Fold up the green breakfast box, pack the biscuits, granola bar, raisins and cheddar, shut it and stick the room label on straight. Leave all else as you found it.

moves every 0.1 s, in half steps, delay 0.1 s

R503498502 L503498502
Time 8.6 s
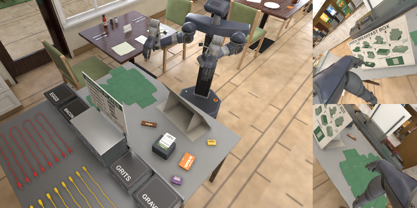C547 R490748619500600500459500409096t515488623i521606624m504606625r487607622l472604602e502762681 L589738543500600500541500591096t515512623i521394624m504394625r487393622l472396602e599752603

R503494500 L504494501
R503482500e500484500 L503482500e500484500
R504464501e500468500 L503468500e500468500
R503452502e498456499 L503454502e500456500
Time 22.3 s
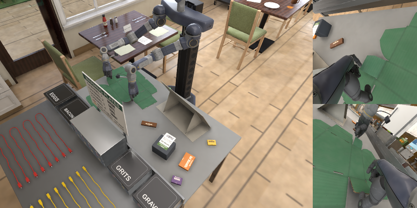C547 R402798604506597476527476407037t512510608i516579609m506543574r490540566l478539560e446752688 L450797550495594533486467593038t516485608i514407609m506456574r490460566l479461560e504746614

R547522438494500495500t506507498 L455522569517508501500i503523499
R541534448489500494500 L465524547516504500500i501507501
R535512459484500495500t502500501 L474506536512502502500i500498502
R531506474481502495500t498496502 L485508534i499493503
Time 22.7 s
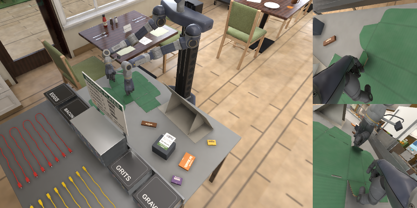C547 R411799590509596472527471408027t519520606i516579609m506543574r490540566l478539560e449756683 L440799563496592540489460591024t516485608i518435605m506456574r490460566l479461560e502743617

R528516481478502495500t497495502 L487520533503500502500i498488503
R518526484478500495500 L487532526i498488502
R511536486479500494500 L490540515i498490502
R510536490482500493500 L494540508i498493501
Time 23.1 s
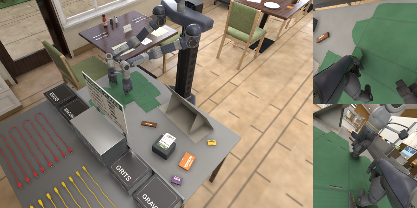C547 R415803586513590458525456414031t516515608i516579609m506543574r490540566l478539560e454760681 L437804569495591542490458590030t516485608i516423609m506456574r490460566l479461560e503744616

R508522496490500497500 L499524504i499495500
R503502502497500500500 L504502501
R497478513506500502500t499500500e489494517 L512474489i500498500
R489448524515500504500 L521444476e493484509
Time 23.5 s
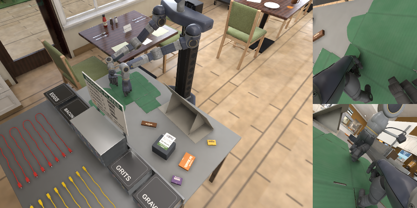C547 R416807585514587453524450417031t516515608i516579609m506543574r490540566l478539560e455761680 L436808570495591542490458590033t516485608i515418609m506456574r490460566l479461560e503745616

R488420544521500506500 L541418471i500501500e493482522
R495414567522500507500 L564412474
R516438589521500506500 L589430484i500502500
R537470604515500504500 L611462499498500499500i500502500
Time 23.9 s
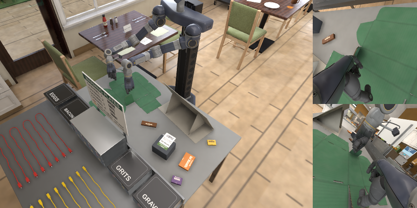C547 R413793595510593465526463411032t515514608i516579609m506543574r490540566l478539560e450759691 L444793564495591542490458590033t516485608i515418609m506456574r490460566l479461560e502743621

R555498608509500502500 L621492515497500498500
R565512608507498501500e554550584 L625510526497502498500e547558560
R569516606506498499500e565548575 L626518528496502499500e554558558
R566518604506498499500e575546563 L623520529
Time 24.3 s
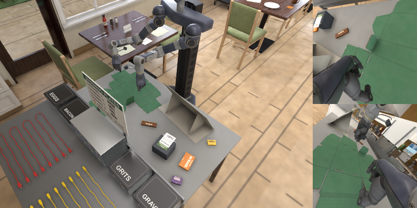C547 R425791621508596473527472408032t515514608i516579609m506543574r490540566l478539560e462771714 L472789567495592540490460591032t516485608i515420609m506456574r490460566l479461560e513757637

R562530593e582544545 L614532527497500498500
R555542579503498500500e584542529 L598544524
R542550556e574534513 L573552517
R530550536 L548550513
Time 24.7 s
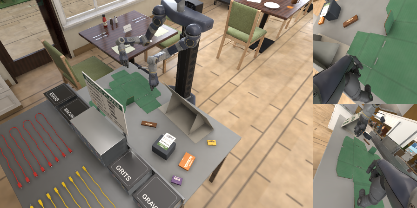C547 R436796639507596474527473407032t515514608i516579609m506543574r490540566l478539560e477779721 L493796573495593537490462592032t516485608i515420609m506456574r490460566l479461560e524766644

R516534518 L525532507
hold
hold
hold
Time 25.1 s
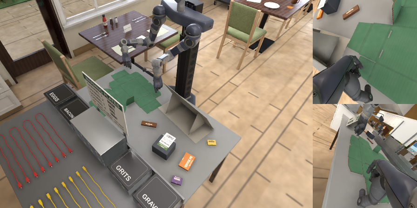C547 R439804644508596475527474407032t515514608i516579609m506543574r490540566l478539560e485782721 L499803575495593538490462592032t516485608i515420609m506456574r490460566l479461560e531771646

hold
hold
R503500500
hold
hold
R500500500
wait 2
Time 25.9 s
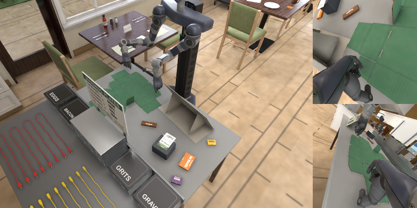C547 R439804644508597475527474407032t515514608i516579609m506543574r490540566l478539560e485782721 L499802575496593538490462592032t516485608i515420609m506456574r490460566l479461560e531771646

R497494498 L477498481
R491492498 L450494460
R485490496 L426492441499498502500
R482490496 L411492432497498500500
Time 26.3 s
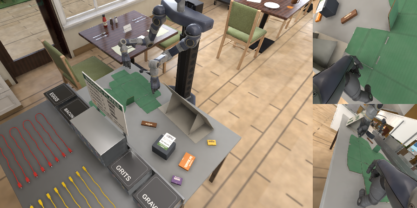C547 R437803643508597475527474407032t515514608i516579609m506543574r490540566l478539560e483782721 L492802569496592538489462592032t516485608i515420609m506456574r490460566l479461560e526768642

R481486495 L402502427
R478486495 L402516430e442452426
R475484493 L409524438e455454428
R472484493 L417522450
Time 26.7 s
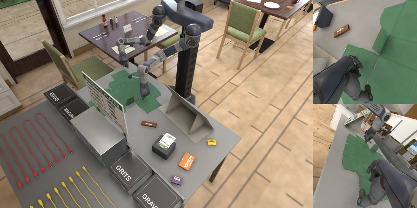C547 R432800642508597475527474407032t515514608i516579609m506543574r490540566l478539560e477779721 L470804553496593537489462592032t516485608i515420609m506456574r490460566l479461560e512759627

R472486488 L436520462
R471488485 L450514476
R470488484500498503500 L464508500
R469490481 L474502520
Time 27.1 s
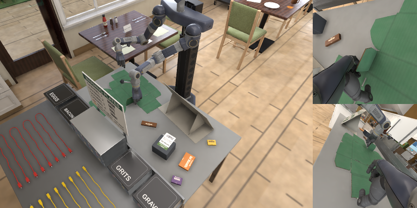C547 R425798639508597475528474407032t515514608i516579609m506543574r490540566l478539560e470775720 L457807546496593537489463592032t516485608i515420609m506456574r490460566l479461560e507752614

R469494478 L478500531
R472496478 L478500534
R472496475 L477500535i500501500
R473496473 L477500535
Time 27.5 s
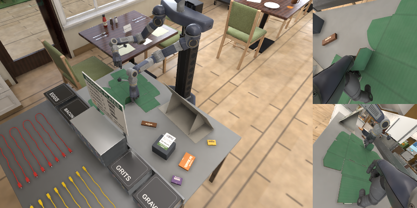C547 R418797634508597476529474408032t515514608i516579609m506543574r490540566l478539560e463771717 L451808552496593537489463592032t516485608i515420609m506456574r490460566l479461560e506751615

R473498473 L477500535
R473498473e469476481 L478500534
R472496475 L482498529
R473496476 L490496525
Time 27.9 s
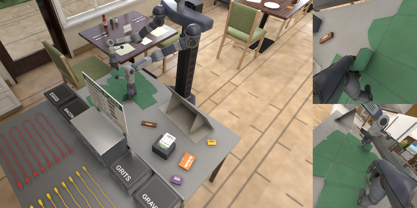C547 R411796628508597476529474408032t515514608i516579609m506543574r490540566l478539560e455765711 L445808560495593536489463592032t516485608i515420609m506456574r490460566l479461560e505750618

R474496474 L513486528e502502530
R474496474 L536478531499502502500e512514553
R476498476 L539482534493516502500i500501499
R475498477 L531492535486532504500
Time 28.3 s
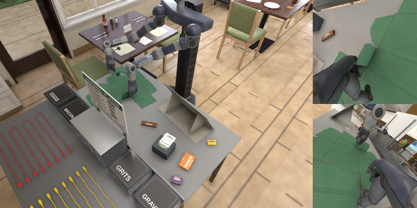C547 R405796623508597476529474408032t515514608i516579609m506543574r490540566l478539560e451761707 L449805566495593536491464593031t516485608i516421609m506456574r490460566l479461560e507751625

R476500479 L520500529481542505500
R479504478 L514504521478546505500i500499501
R482506481 L513506518479548507500
R484506482 L513506518479548507500
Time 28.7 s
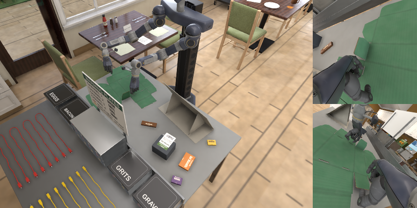C547 R400797618508597475529474408032t515514608i516579609m506543574r490540566l478539560e447756700 L453805572501598522522479595031t516485608i516421609m506456574r490460566l479461560e516761636

R487506484 L512504520479546507500
R488506486 L512506520479546507500e553540514
R490508487 L512510517481546505500
R493508487 L510512516485544506500
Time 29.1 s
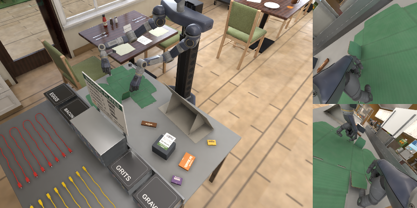C547 R396799615508597475529474408032t515514608i516579609m506543574r490540566l478539560e444751692 L455807576501600504559496581032t516485608i516420609m506456574r490460566l479461560e531773641

R496508489 L507518511491538505500
R496506492 L505524507496532502500
R496504492 L502522504500526500500
R497504495 L503516502502518501500
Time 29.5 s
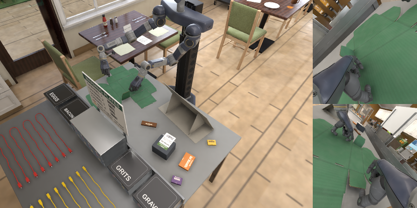C547 R394801613507597475529474408032t515514608i516579609m506543574r490540566l478539560e444749689 L456811577500600499576501565032t516485608i516420609m506456574r490460566l479461560e538778639

hold
R501498498 L503510500501502498500
Lt500501501i500501500
hold
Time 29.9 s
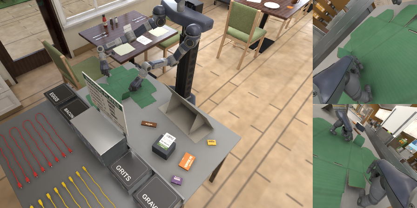C547 R394801612507597475529474408032t515514608i516579609m506543574r490540566l478539560e444748687 L456812577499600499580501560031t516485608i516420609m506456574r490460566l479461560e539779637

R504504501
R513526503500504500500
R523548503500508500500 Lt500501501
R522542497
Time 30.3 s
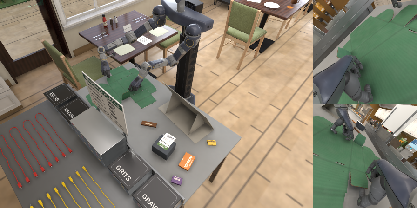C547 R395805612507597475527474407032t515514608i516579609m506543574r490540566l478539560e444750687 L456812577499600499580501560031t516485608i516421609m506456574r490460566l479461560e539779637

R519522489
R519506479500500500500 Lt500501502
R519498477 Li500500501
R514488483
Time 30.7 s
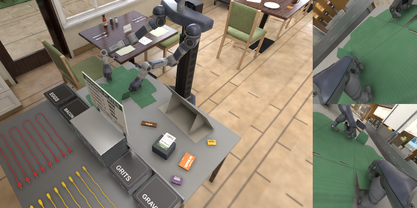C547 R400810609507597475525474407032t515514608i516579609m506543574r490540566l478539560e448755688 L456812577499600499580501560031t515485608i516421609m506456574r490460566l479461560e538779637

R507482491
R505480494e493492505 L506510499
R506480492
R509476489
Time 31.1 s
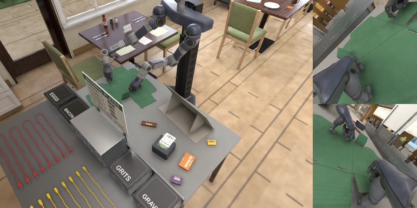C547 R401807607507597475525474407032t515514608i516579609m506543574r490540566l478539560e447755689 L456812577499600499580501560031t515485608i516421609m506456574r490460566l479461560e538779637

R512470484 Lt500502502
R516470480t501500500
R520472475
R527476466
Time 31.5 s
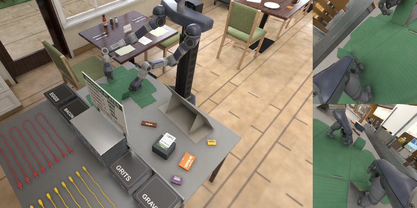C547 R403801604507597475525474407032t515514608i516579609m506543574r490540566l478539560e447755690 L456812577499600499580501560031t515485608i516421609m506456574r490460566l479461560e538779637

R532480459
R534490458496500499500 Li500499500
R531500458491500498500t501501500
R527508463488500496500 Lt501502501
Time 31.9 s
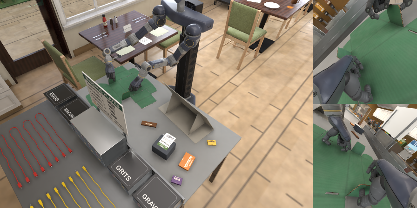C547 R409798595507596473525472407032t516514608i516579609m506543574r490540566l478539560e448756688 L456812577500600499580501560031t515485608i516421609m506456574r490460566l479461560e538778637

R523514467484500495500t500501500
R520524475481500495500
R518530481478500495500
R513534487478502495500
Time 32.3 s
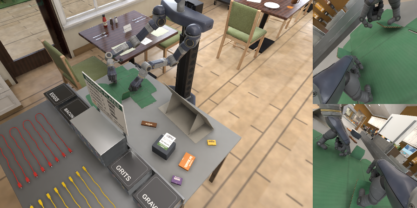C547 R414803588511591459524458413031t516515608i516579609m506543574r490540566l478539560e453761684 L456812577500600499580501560031t515485608i516421609m506456574r490460566l479461560e538779637

R509534492482502496500 Lt501503502
R505524497490500497500
R503504500
R497482510506500502500t499500501
